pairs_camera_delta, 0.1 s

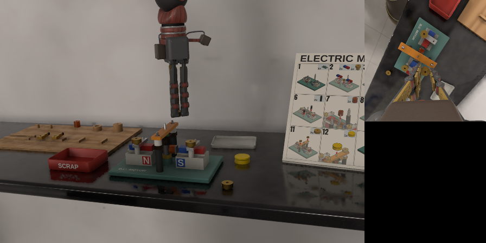R -12 -36 1014, 5 96 26, -28 -23 93, 23. Camera 376, -5 -97 -26

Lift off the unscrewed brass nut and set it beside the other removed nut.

position x=+36 y=+25 z=-33 rotation rx=+1.1 ry=+23.1 rz=+6.2 grip=-4
